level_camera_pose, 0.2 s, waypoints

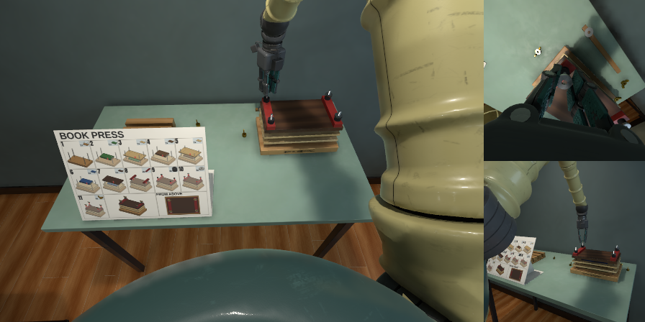R 97 514 757, 0 100 0, 87 0 49, 22. Head -14 52. Camera 722, 0 78 62, 100 0 0
R524629439500600500587500549022 E500500

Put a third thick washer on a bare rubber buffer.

R524630440500600500587500549000
